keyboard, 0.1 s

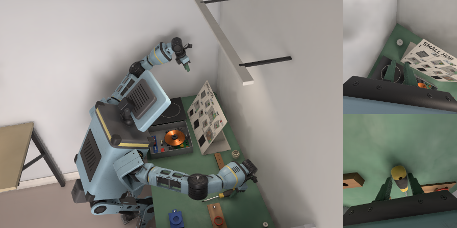R 217 1432 860, -41 91 -9, 27 3 -96, 44. L 21 1101 1605, 27 96 12, 44 -1 -90, 22. Base. Camera 1454, -5 68 73, 100 8 0

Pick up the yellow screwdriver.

R> d4 i2 j1
